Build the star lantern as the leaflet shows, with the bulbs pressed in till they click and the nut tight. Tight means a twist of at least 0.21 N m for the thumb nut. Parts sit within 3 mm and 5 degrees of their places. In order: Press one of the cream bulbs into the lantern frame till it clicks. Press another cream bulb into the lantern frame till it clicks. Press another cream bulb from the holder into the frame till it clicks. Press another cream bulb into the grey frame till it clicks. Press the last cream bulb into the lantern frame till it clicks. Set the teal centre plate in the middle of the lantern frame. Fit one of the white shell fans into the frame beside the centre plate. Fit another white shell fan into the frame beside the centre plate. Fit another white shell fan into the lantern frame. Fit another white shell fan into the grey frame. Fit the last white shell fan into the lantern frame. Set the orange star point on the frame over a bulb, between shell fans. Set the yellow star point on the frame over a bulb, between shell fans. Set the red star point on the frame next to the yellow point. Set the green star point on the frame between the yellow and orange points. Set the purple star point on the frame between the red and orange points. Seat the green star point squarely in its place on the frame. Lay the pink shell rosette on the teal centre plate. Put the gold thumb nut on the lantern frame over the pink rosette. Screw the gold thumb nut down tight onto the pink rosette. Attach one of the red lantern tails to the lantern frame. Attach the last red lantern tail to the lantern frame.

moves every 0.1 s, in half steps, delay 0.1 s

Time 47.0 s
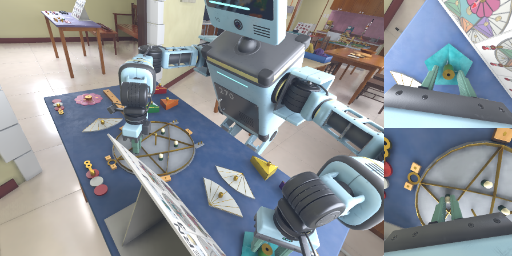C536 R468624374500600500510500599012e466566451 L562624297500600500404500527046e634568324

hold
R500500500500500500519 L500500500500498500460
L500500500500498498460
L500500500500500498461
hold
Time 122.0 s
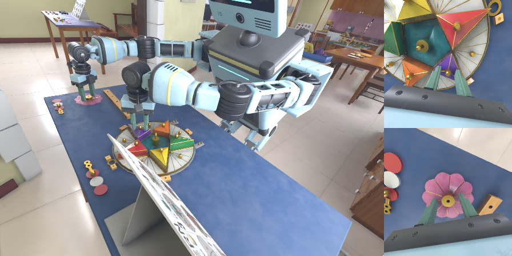C536 R390626458501600500528500596050e451570505 L466617396502600503400502499033e539565374

L512458497500504500500
L535446491500512500500
L560450484500526502500
L580466480500544502500
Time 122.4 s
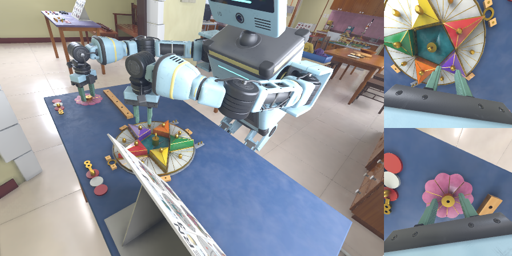C536 R390626458501600500528500596050e451570505 L471607395501600502400501506033e542560370

L591484475498556502500
L593496473498560502500
L589502475500556500500
L579506478500546498500
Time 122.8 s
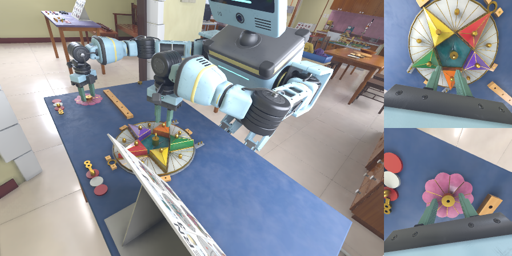C536 R390626458501600500528500596050e451570505 L491604390499600500411499546033e555559353

L562512484500534498500
L539520492500520498500
L518520496500510498500
L504514498
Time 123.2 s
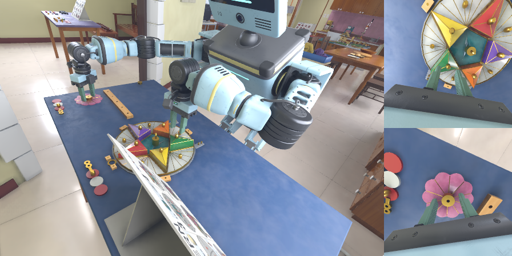C536 R390626458501600500528500596050e451570505 L502607387500600500423499564033e566562344

hold
L500502500
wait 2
L498510502490500497500
L498520502481500492500
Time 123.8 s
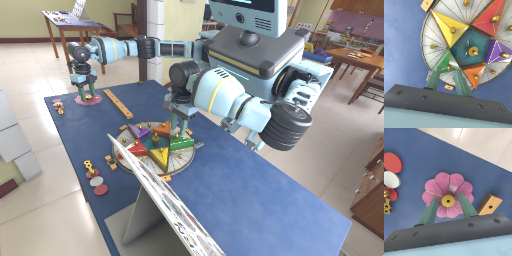C536 R390626458501600500528500596050e451570505 L502608387500600500424500565033e566562344

L496528504485500492500
L496532504490500495500
L498526500
L500516500
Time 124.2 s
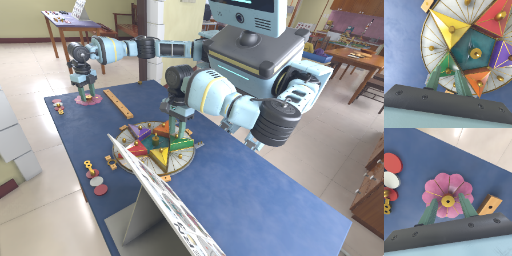C536 R390626458501600500528500596050e451570505 L502614387505599490424511564033e561563348

hold
L500502500
hold
hold
L500500500500500500466
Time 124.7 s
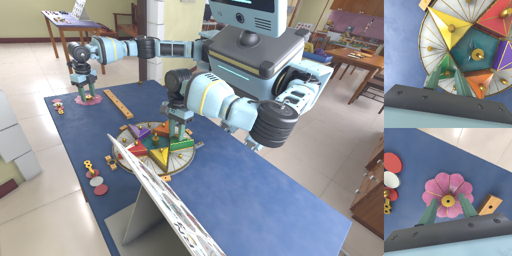C536 R390626458501600500528500596050e451570505 L502616387505599489424511564033e561564348

hold
hold
hold
L500496500
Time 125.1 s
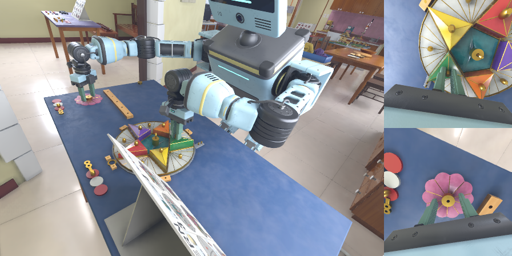C536 R390626458501600500528500596050e451570505 L502616387505599489424511564013e561564348

L500480500
L500466500502500500500
L502468496510500505500
L505478492517500510500
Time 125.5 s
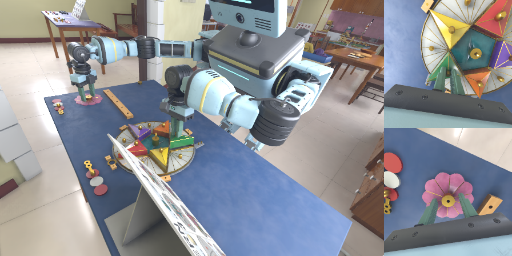C536 R390626458501600500528500596050e451570505 L502612387505599490424510564012e561562348

L505494494515500508500
L500508500510500503500
hold
hold
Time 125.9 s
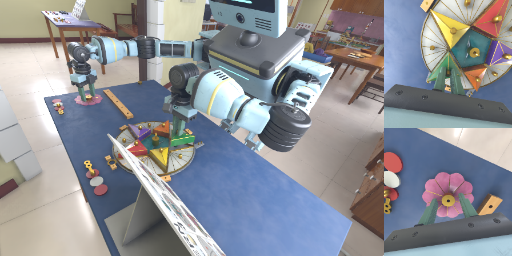C536 R390626458501600500528500596050e451570505 L502610386500600500424500565012e566564344

hold
hold
hold
L500510504
L499518506
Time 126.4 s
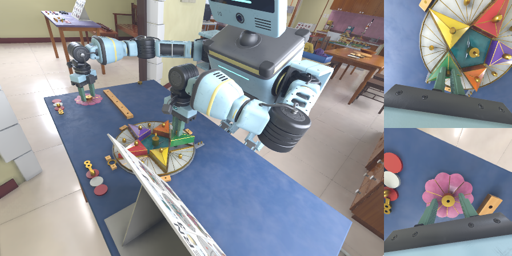C536 R390626458501600500528500596050e451570505 L502611386500600500424500565012e566564344

L500520504
L498518502
L500514502e500500500
L500510500
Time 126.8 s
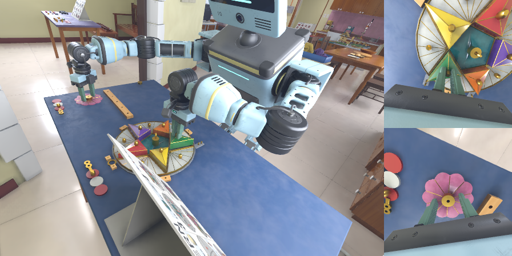C536 R390626458501600500528500596050e451570505 L502615387500600500424500565012e566566344

L500508500
L500508500
L500506500
L500506500
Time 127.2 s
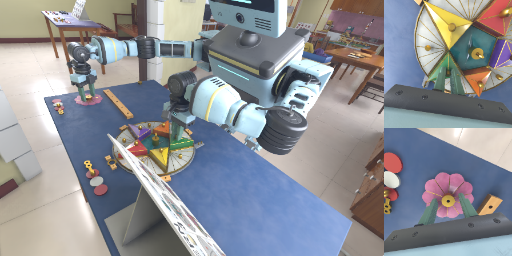C536 R390626458501600500528500596050e451570505 L502617387500600500424500565012e566566344

hold
hold
hold
R500500500500500500460 L500500500500502500521
R500500500500500500460
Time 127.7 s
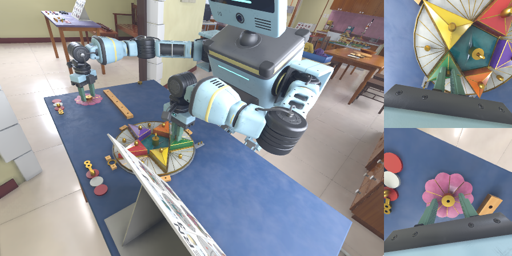C536 R390626458501600500528500596050e451570505 L502617387500600500424500565012e566567344

R500500500500500500460
R500500500500500500468
hold
hold
R500490500 L500490500
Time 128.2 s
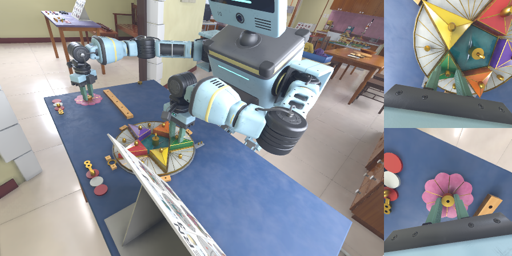C536 R390626458501600500528500596029e451570505 L502617387500600500424500565033e566567344

R500472500 L500474500
R506448497 L511452495
R515426491 L527432489
R532416477 L553434473
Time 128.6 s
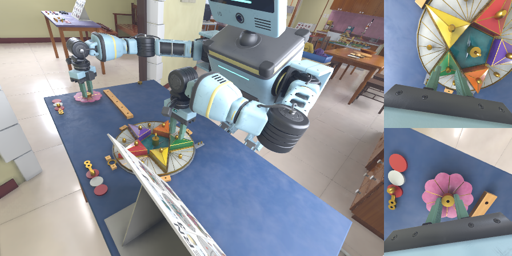C536 R390620458501600500528500596029e450567506 L503612387500600500424500565033e566564344

R556424459 L579454455500502500500
R574448445 L596478445500504500500
R585474436 L602494446500504500500
R589492430 L604500448500504498500e614502463
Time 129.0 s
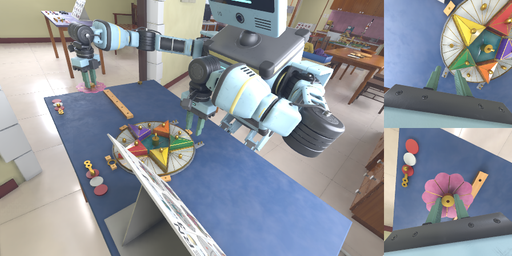C536 R401605450500600500528500596029e450561508 L518601378499600500425499566033e582560336

R589500428e500498482 L606502446500506498500e619500475
R589500428 L608500444
R589498428 L606500442500504498500
R591504429 L600504445500504498500
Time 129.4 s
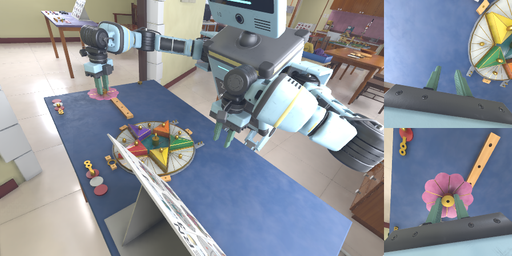C536 R421603434500600500528500596029e450561505 L542601366499600500427499569033e609560329

R591500431 L587502454500504498500
R591500431 L568506464
R589500428 L547514476
R589500428500498500500 L528516485
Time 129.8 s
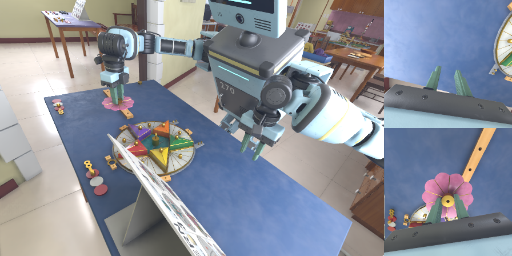C536 R442604419500600500528500596029e452562494 L561602356500600500429500571033e633562331

R591500429 L511512493
R591500431 L502506498
R589500430
R581500434e533490433
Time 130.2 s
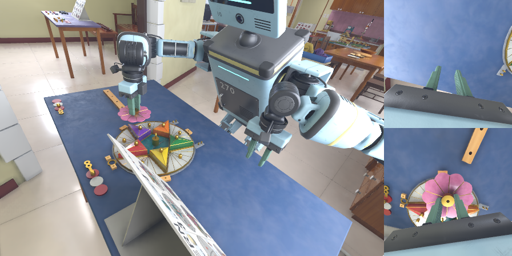C536 R462604403500600501528499596029e456562478 L565604354500600500429500571033e638563333

R574500441 Le502494500
R559504454
R542514466
R526522480
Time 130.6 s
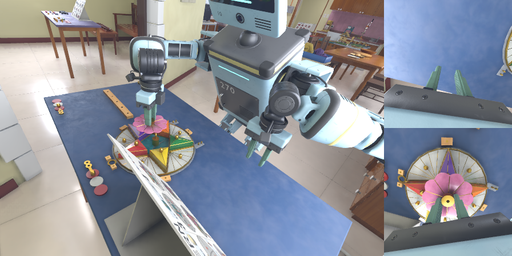C536 R478604390500600500527500596029e464560465 L565604354500600500429500571033e638562333

R511516491
R502510496
hold
hold
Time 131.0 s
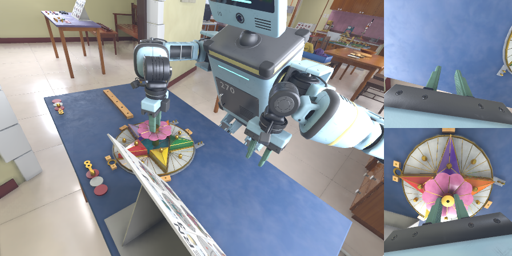C536 R482608387500600500528500596029e466562462 L565604354500600500429500571033e638562333

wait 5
R502498502
hold
hold
hold
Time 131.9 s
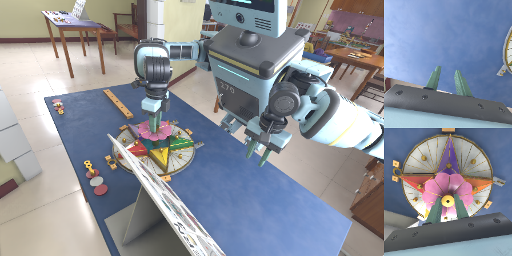C536 R482608387500600500527500596029e466562462 L565604354500600500429500571033e638562333

R502506496
R507512495500498500500
R506514497
R504510496
R502512498498498500500
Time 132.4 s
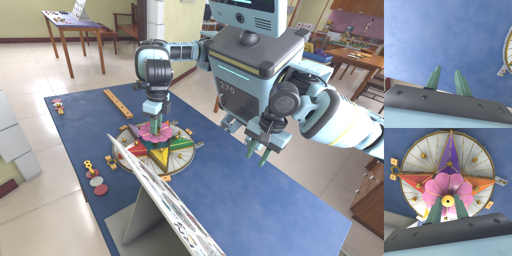C536 R483610386500600500527500596029e466563461 L565604354500600500429500571033e638562333

R500514498
R500510500500500500500
hold
hold
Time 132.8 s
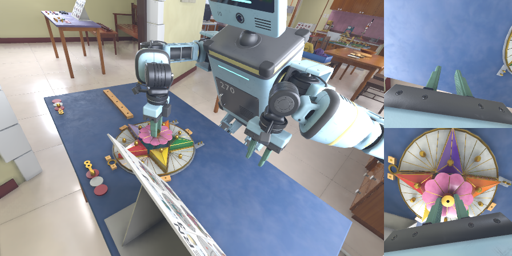C536 R483612386500600500526500597029e466564461 L565604354500600500429500571033e638562333

R502506500
R502514500
R502518500
R502516500
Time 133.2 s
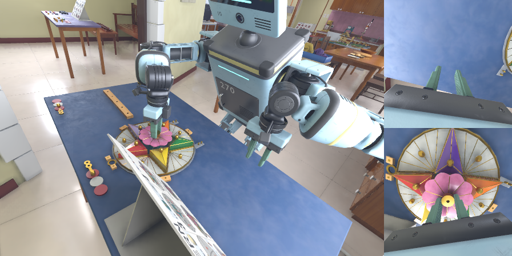C536 R483614386500600500526500597029e466565461 L565604354500600500429500571033e638562333

R502514500
R502512500
hold
hold
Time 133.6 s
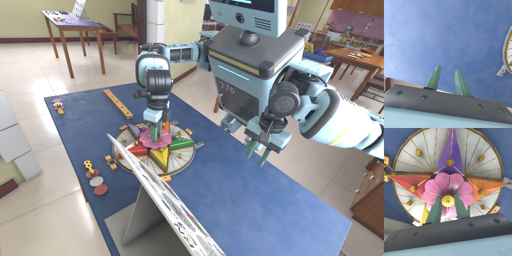C536 R483617386500600500526500597029e466566461 L565604354500600500429500571033e638562333

hold
R502500500500500500521
hold
hold
hold
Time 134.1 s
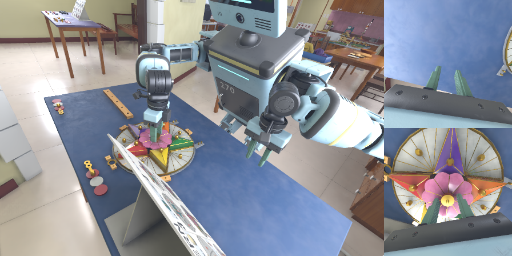C536 R483617386500600500526500597048e466566461 L565604354500600500429500571033e638562333

R500490500
R498472502
R492460523
R480460558
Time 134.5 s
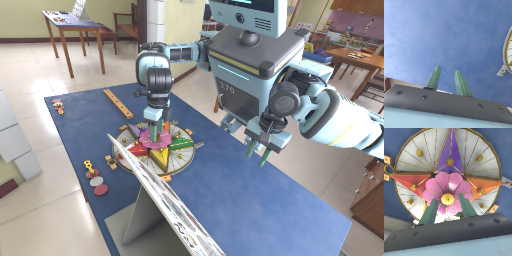C536 R483614386500600500526500597050e466565461 L565604354500600500429500571033e638562333

R469470589
R463486609502498500500
R465498615
R467502615500498498500
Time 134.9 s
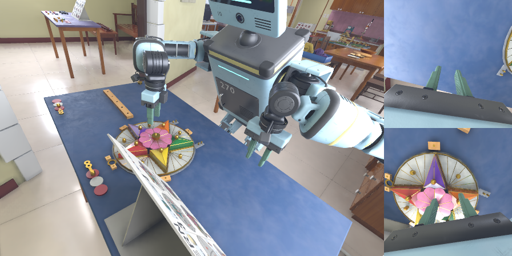C536 R477608404499600500525500597050e457563478 L565604354500600500429500571033e638562333

R467502615
R465502615
R463502615502498500500
R461502615
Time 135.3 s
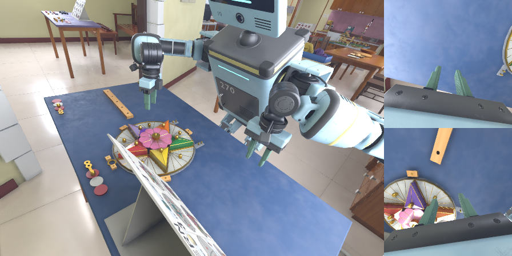C536 R470608429500600499525501597050e450565503 L565604354500600500429500571033e638562333

R461500613
R461500615502498498500
R463500615
R463498615502498500500
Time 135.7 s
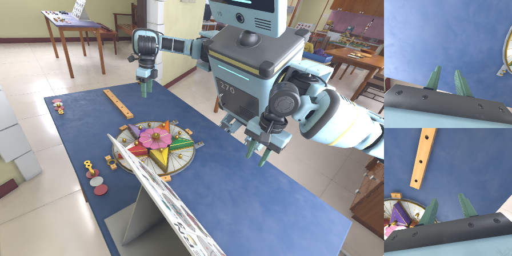C536 R461608455500600500523500597050e453565531 L565604354500600500429500571033e638562333

R463498615
R462500617500498500500
R462500617
R462502617
